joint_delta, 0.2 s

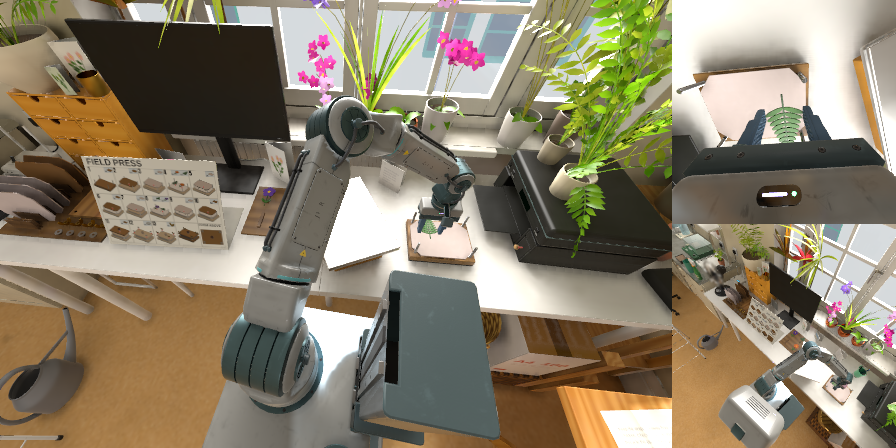R joints 95 57 -48 91 49 56 -74, -275 -456 106, 0 0 -100, 100 7 0, 53. Torso joints 506. Base. Head -80 53. Camera -64 76 774, 10 -60 -80, -99 -17 0

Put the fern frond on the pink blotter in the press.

R520519509485511491489494 B500500500
